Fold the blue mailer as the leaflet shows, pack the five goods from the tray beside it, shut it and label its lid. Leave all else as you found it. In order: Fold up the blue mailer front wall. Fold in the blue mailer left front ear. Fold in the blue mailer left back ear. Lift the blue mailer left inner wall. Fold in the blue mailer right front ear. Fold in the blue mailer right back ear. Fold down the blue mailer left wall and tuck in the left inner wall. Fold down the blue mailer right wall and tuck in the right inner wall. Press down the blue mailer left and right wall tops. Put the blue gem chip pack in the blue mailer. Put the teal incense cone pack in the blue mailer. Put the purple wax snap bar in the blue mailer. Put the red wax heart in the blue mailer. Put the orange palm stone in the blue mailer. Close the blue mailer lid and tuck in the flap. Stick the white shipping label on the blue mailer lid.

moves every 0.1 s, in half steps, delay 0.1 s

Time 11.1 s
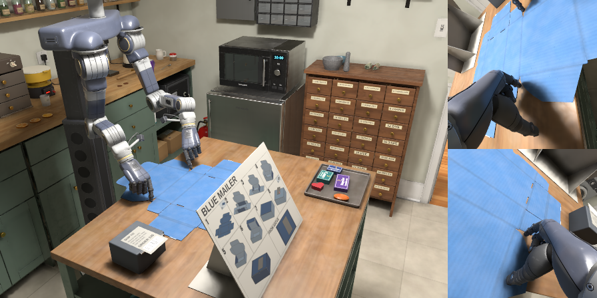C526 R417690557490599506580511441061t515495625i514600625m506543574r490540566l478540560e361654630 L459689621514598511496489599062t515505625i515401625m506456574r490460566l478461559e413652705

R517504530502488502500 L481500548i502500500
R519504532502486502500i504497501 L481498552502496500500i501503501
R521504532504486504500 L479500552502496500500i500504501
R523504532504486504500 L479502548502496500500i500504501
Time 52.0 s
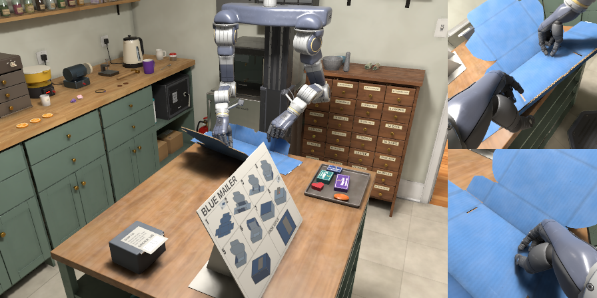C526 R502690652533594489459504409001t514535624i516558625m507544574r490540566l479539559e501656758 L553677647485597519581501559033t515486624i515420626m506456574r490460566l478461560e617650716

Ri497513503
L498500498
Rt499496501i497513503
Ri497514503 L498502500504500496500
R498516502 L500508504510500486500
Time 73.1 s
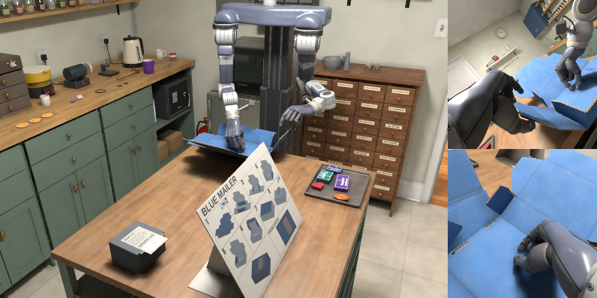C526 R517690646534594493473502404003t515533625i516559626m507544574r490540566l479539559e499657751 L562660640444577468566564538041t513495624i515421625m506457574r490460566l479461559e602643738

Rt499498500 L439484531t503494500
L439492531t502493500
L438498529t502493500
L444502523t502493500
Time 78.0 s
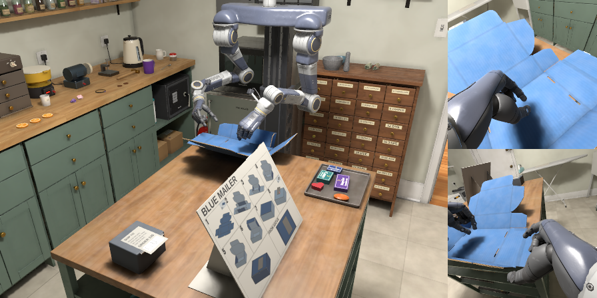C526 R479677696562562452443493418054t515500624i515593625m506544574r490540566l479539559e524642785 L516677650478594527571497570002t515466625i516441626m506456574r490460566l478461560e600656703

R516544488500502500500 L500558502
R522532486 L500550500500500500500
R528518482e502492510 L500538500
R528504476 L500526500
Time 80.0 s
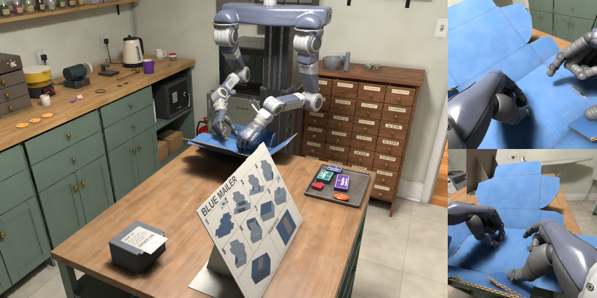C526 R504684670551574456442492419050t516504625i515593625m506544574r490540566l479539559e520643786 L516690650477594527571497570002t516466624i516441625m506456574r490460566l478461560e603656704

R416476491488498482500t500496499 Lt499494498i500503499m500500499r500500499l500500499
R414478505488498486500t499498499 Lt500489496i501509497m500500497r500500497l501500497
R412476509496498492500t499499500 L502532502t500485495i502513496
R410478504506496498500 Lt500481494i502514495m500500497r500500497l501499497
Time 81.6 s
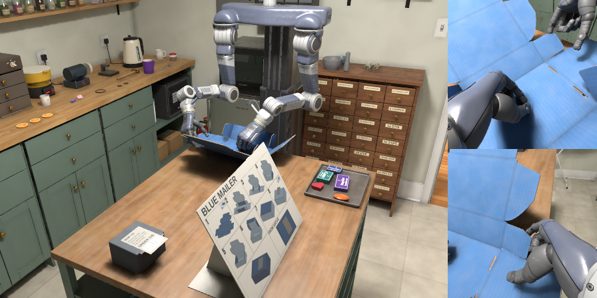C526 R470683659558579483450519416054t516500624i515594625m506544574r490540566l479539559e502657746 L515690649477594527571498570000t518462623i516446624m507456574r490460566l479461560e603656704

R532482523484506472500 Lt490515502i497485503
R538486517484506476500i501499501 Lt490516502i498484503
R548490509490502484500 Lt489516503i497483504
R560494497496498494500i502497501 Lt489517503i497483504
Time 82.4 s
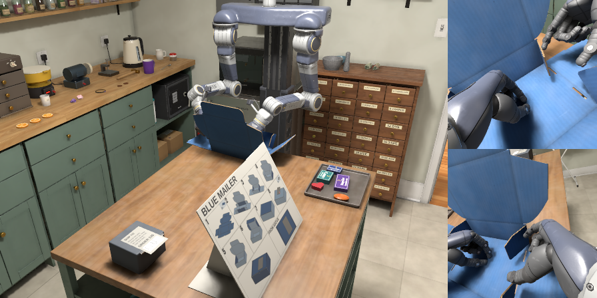C526 R489678659568568471449514415053t515500624i515592626m506544574r490540566l479539559e505655762 L515690650476594526571498570000t515463624i516442625m507456574r490460566l479461560e603656704

R533532453501496530500 Li498482503
R525532462502498526500 Lt491520502
R504502500500500502500i500502500 Lt491520502i497482502
R481470540498502476500i500503500 Lt491521502i497482502
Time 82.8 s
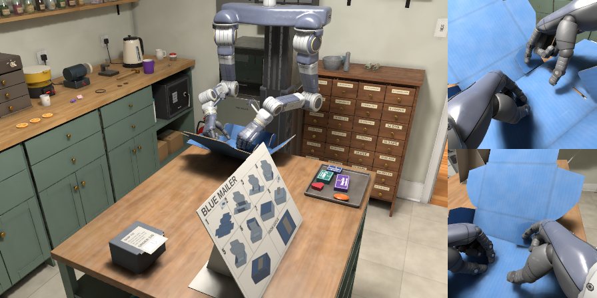C526 R495685651555579473449506414052t516500624i516589626m506544574r490540566l479539559e503656760 L515690650476593526571498570000t515464624i516442626m507456574r490460566l479461560e603656704

R459460557499504464500i499503500 Li497481502
R447464555497504462500i499503500
R452468529493504464500i499501500 Lt491521501
R462470503491506464500 Lt491522501i497484502
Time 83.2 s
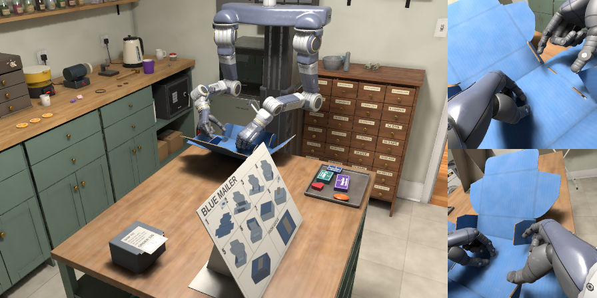C526 R487676662572562469449517415054t516500624i515594626m506544574r490540566l479539559e506655761 L515689650476594526571498570002t515464624i516439626m507456574r490460566l479461560e603656704

R472472484491506464500
R480472476489506464500 Lt492519502i497485502
R484472472487508466500
R484476474489508468500 Lt493517502
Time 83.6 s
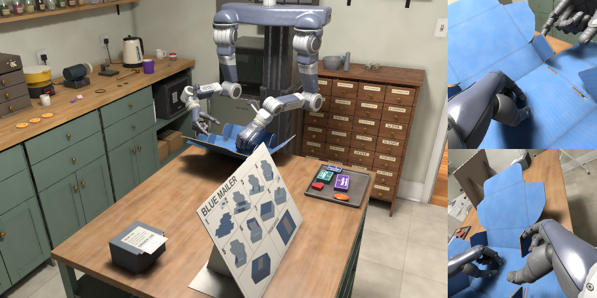C526 R482670659583541462451522416053t515500624i515593626m506544574r490540566l479539559e505657755 L515689650476594526571498570005t514468624i515439625m507456574r490460566l479461560e603656704

R490486482492504480500 Li497487502
hold
R500500498 Lt494516502i498488502
hold
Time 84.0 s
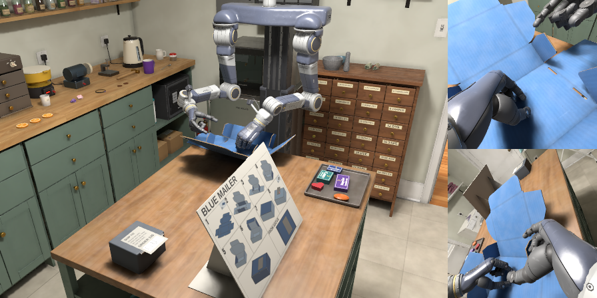C526 R480665655587526457452525416053t515500624i515593626m506544574r490540566l479539559e504657752 L515689649476594526571498570006t514468625i515438626m507456574r490460566l479461560e603656704

Lt494515502i498489502
Lt494515501
Lt494515501i498490501
R500502496 Lt495514501i498490501
Li498490501
R502500496 Lt495513502i498491502
Lt495512502i498492502
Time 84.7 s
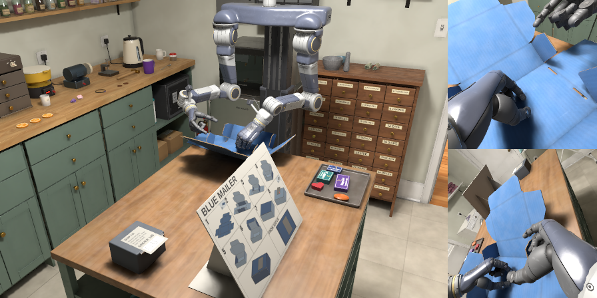C526 R480666655587526457451525416053t515500624i515593626m506544574r490540566l479539559e504657752 L515689649476594526572498570006t514468625i515438626m507456574r490460566l479461560e603656704

hold
R506506494496504494500t500491500i500509499 Lt495511501i498492501
R516514484490512484500t500488499i500513498 Lt496510501i498493501
R522524482492514478500
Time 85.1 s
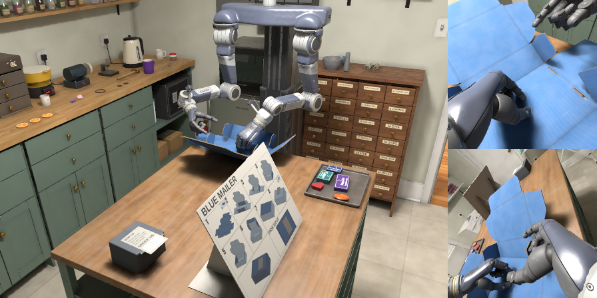C526 R480666655587524456451524416056t515498625i515595626m506544574r490540566l479539559e504657752 L515689649476594526572498570006t514468625i515439626m507456574r490460566l479461560e603656704

R520534488500512476500i500504499 Lt496509501
R520532502502508482500 Lt496508501i498494501
R524522522502504492500
R527510536500502500500 Lt496507501
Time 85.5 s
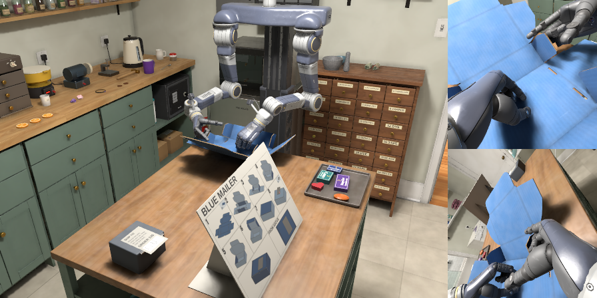C526 R485671652585509448448531420071t515488623i515606624m506544574r490540566l479539559e506656758 L515689649476594526572499570006t514469625i515439626m507456574r490460566l479461560e603656704

R533508545498500502500 Lt497506501i499495501
R535510547498500502500i497499500 Lt497505501
R533514547
R527514540500500500500i494500499e513482546 Lt497504501i498496501
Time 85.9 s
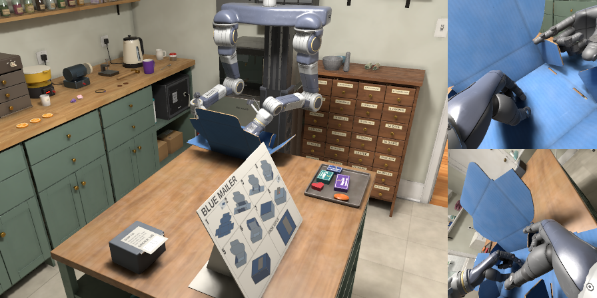C526 R492672662584509447447527420071t515488623i520604625m506544574r490540566l479539559e511652772 L515689649476594526572499570006t514468625i516438626m507456574r490460566l479461560e603656704

R521512530498498502500i495502499 Li498497500
R514510518496498504500i495503499 Lt497504501
R506510508492500506500i495502499 Lt498503501i499498500
R502512502488500508500 Li499499500
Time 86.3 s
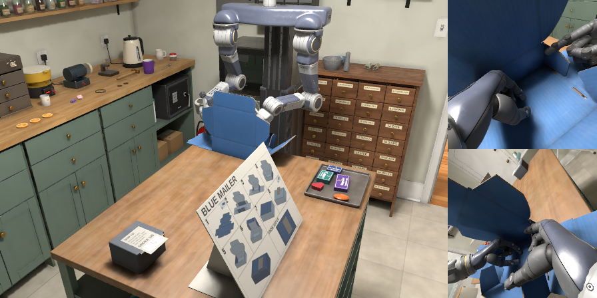C526 R496673668584509447447524419072t515488623i516606624m506544574r490540566l479539559e513650777 L515689650476594526572499570006t514467625i515437626m507456574r490460566l479461560e603656704

R500512498488500508500 Li499500500
R496512494490500508500 Lt498503500i499501500
R492510486492500506500 Lt498502500
R490510486496500504500t496500500 Li499502500
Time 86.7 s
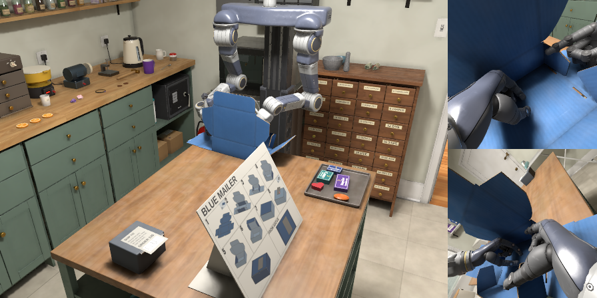C526 R496675668584509446445512417072t519488623i514605624m506544574r490540566l479539559e514650776 L515689650476594526572499570005t514467625i515437626m507456574r490460566l479461560e603656704

R494510490t494500500 Li499502500
Rt493500500 Li499503500
Ri497504498 Lt499500500
Rt492500500 Li500503500
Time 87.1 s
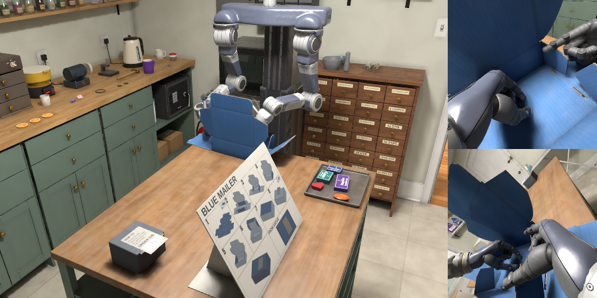C526 R495675667584509446445509417071t519488623i515603624m506544574r490540566l479539559e513651774 L515689649476594526572499570006t514468624i515438626m507456574r490460566l479461560e603656704

Rt492500500i497505498 Lt499499500i500503499
Rt492500499 Lt499498500i500504499
Rt491499499i497505498 Lt499497500
Rt491500499
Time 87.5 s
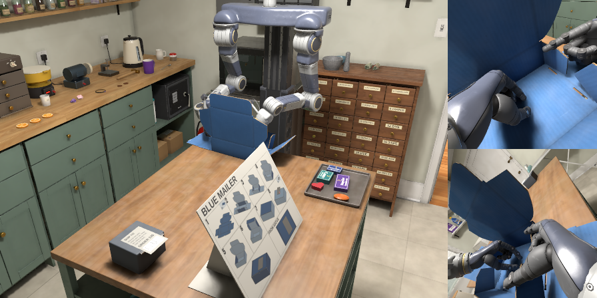C526 R495675667583509446445509417072t517488623i515605624m506544574r490540566l479539559e513651774 L515689649476594526571499570006t515468625i515438626m507456574r490460566l479461560e603656704

Rt491500499 Lt499497500i500505499
Rt491499499 L498502496500500500500i500506499
Ri496503498 Lt499497499
Rt491499499
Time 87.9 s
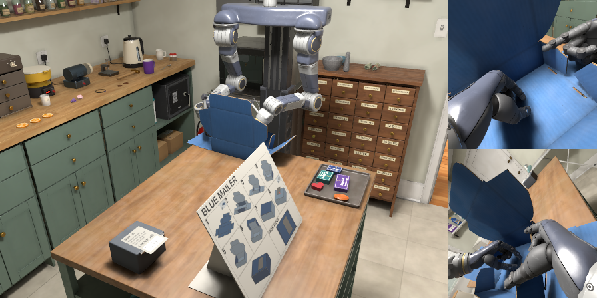C526 R495675666584509446445509417072t517488623i516606624m506544574r490540566l479539559e513651774 L515689649476594525572500570002t514466625i516442626m507456574r490460566l479461560e603656704

Lt500499500i499498500
R500512502t491499499 L500500500
Rt491499499 Lt501500500i500497500
Ri496502498
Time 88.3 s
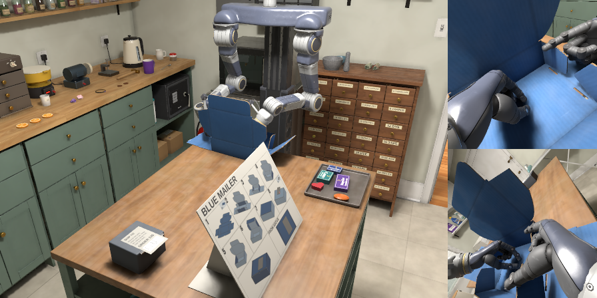C526 R495674666583509446445509417072t516488623i516606623m506544574r490540566l479539559e513651774 L515689649476594526572499570001t514465624i516442625m507456574r490460566l479461560e603656704

Rt490499499i495500499 Lt501501500i500499500
Ri495500499 Lt500501500
R500514500500500500500t497508501i498488502 Lt500508500i499492500
R500520498496498502500t499509501i499489502 Lt500516500i499484500
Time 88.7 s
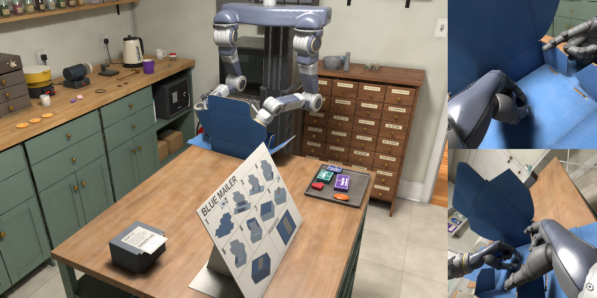C526 R495674666583509446445509417071t515488623i516604624m506544574r490540566l479539559e513651774 L515689649476594526572499570002t515466624i516441625m507456574r490460566l479461560e603656704

R500522496494498504500t499508501 L502490500502500496500t500519500i499482500
R498518494494500506500t497505500 L510470504504500494500i500487500
R498516494496500504500t494503499 L518446500502502496500
R500516498t493500499 L524420490500504498500
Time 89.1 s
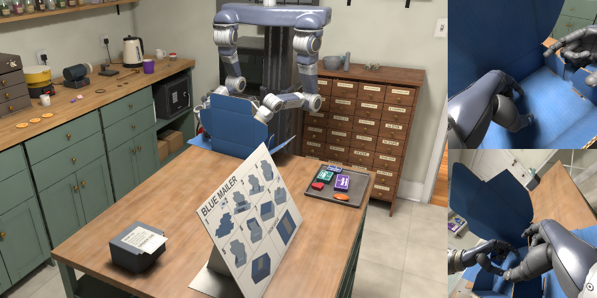C526 R494676665583509446445503416053t523499625i518591626m506544574r490540566l479539559e512652772 L516685650478594527572496570030t515484624i515422625m507456574r490460566l479461560e602656704

Rt492502500i497498499r500500499 L526408480500508500500
Rt492505501i497494500m500500497r500500497l500500498 L530416475496510502500
Rt492503501i497497500 L534434471492516506500
Rt492501500i497502500m500500497r500500497l501500497 L543452469488520508500
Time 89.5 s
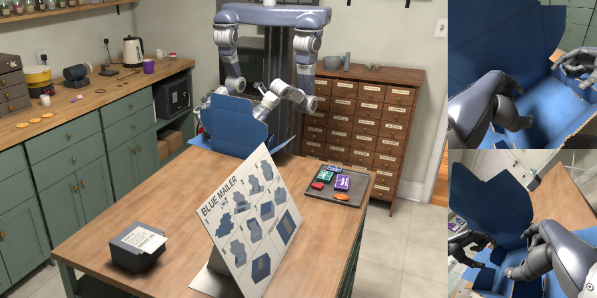C526 R494676664584509446445503416044t523506625i518585626m507544572r490540564l479539558e512652771 L522667645479594526576499565032t515486624i515421625m507456574r490460566l479461560e596657700

Rt493497499i498505499m500500497r500501497l501501498 L549466469484524510500
Rt493496499i498506499r500501498 L553476467482526510500
Rm500500499r500501500l500501500 L557480465482526512500
Rt493495499i497506499m500500501r500500501 L557480465480526512500
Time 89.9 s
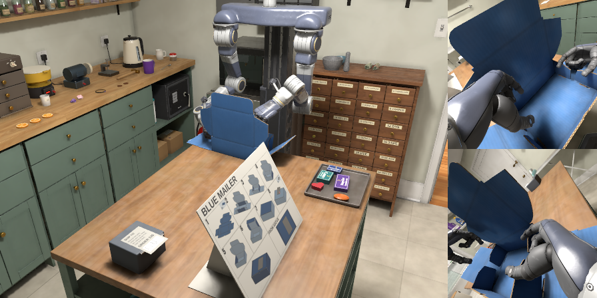C526 R494676664584509446445503416043t522507625i518586626m507544569r490541562l479540556e512652771 L533660638476595518586512550032t515486624i515421625m507456574r490460566l479461560e592657698

Rm500500502l500500501 L557480465480528512500
Rt493495499r500500501 L559480467480528512500
Rm500500502r500500501l500499501 L561482465480526514500
Rr500500501 L563488463482524514500
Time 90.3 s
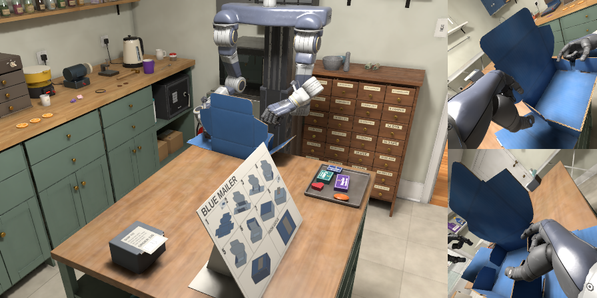C526 R494676664584509446445502416045t523506625i518588626m507544571r490541563l479540557e512652771 L546655630469595509592527528032t515486624i515421625m507456574r490460566l479461560e587657693

Rr500500501l500500501 L561496465486522516500
Rr500500501 L553504469490518516500
Rm500500501 L546508471492514516500e517496464
L546510473492512516500e542498473
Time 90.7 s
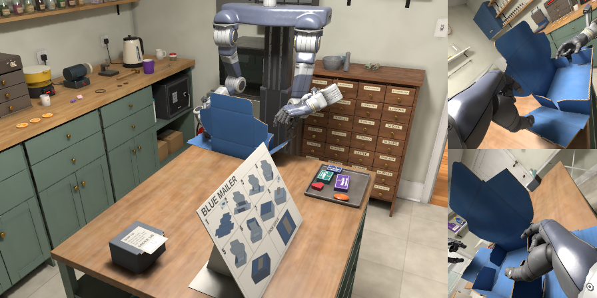C526 R494676664584509446445502416046t523505625i518588626m506544572r490541564l479539558e512652771 L559655621457590504590543510032t515486624i515421625m507456574r490460566l479461560e585656681

Rt492496500 L550514471494512518500e556498475
L551516469496512522500e560494473
Rl500500501 L553520465496512524500e562488473
Ri497504499 L557528465494514524500e568484471
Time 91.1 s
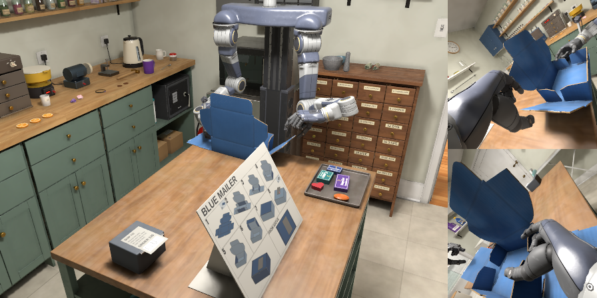C526 R494676664584509446445502416047t523504625i518588626m506544573r490541564l479540558e512652771 L569657615445583505584555500032t515486624i515421625m507456574r490460566l479461560e595656677

L550548471496512528500e560484475
L532574485499510532500e544486481
L514572494502508528500e530486485
L504538498
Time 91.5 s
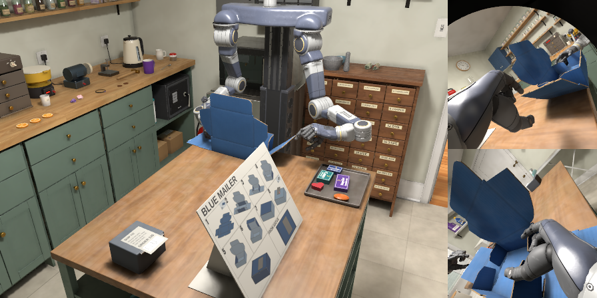C526 R495676664584509446445502416047t523504625i518589626m506544573r490541564l478539559e512652771 L577669610428569510569572492032t515486624i515421625m507456574r490460566l479461560e607652671

hold
L498500502
hold
hold
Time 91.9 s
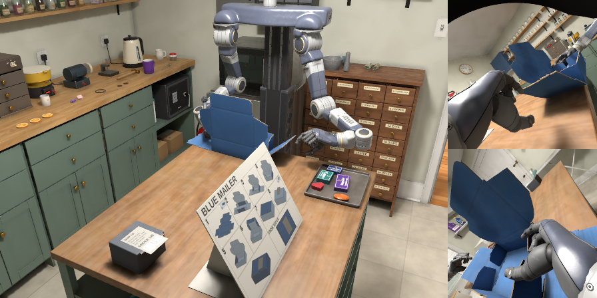C526 R495676664584509446445502416047t523504625i518589626m506544573r490541564l478539559e512652771 L577672610426567510566574492032t515486624i515421625m507456574r490460566l479461560e609651670

L498504502500500500500
R498514506500500502500 L494524506500500502500
R498516506496500504500 L488546508500500504500
R500516506496500504500 L480544512500502504500
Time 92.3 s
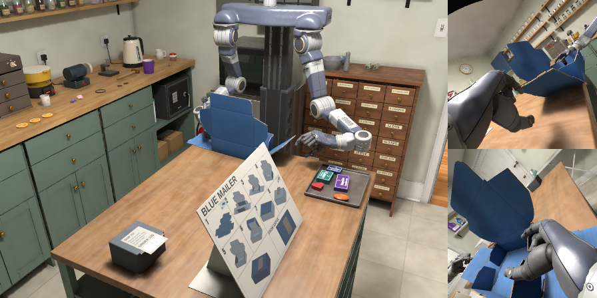C526 R494676665583509445445500416047t524505625i518589626m506544573r490541564l478539559e512652771 L576677611425566510565575492032t515486624i515421625m507456574r490460566l479461560e609651670

R502516506498500502500 L474524516500504504500
L466494521500506500500
L458468523500508498500
L456458525500508494500
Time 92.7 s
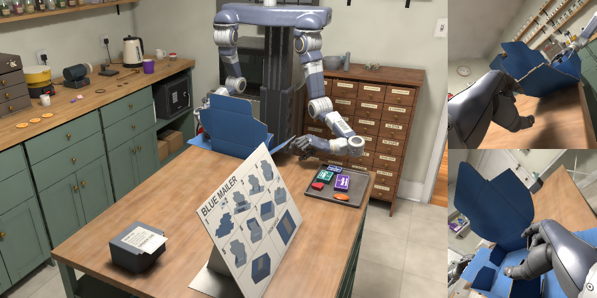C526 R494677665583509445445498416046t525506625i518590626m506544573r490541564l478539559e512652771 L569677614425565514564576489032t515486624i515421625m507456574r490460566l479461560e606653673

L458456525498508492500
R500514506 L458458527498506492500
L456460529498504492500
L455464531498504492500
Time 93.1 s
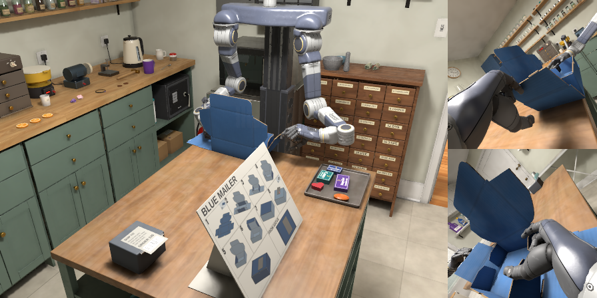C526 R494677665583509445445498416046t525506625i518590626m506544573r490541564l478539559e512652771 L561669619430570516568572485032t515486624i515421625m507456574r490460566l479461560e602655677

L455468531498506494500
L453478531498506494500
L453488531498506492500
L454492529498508492500
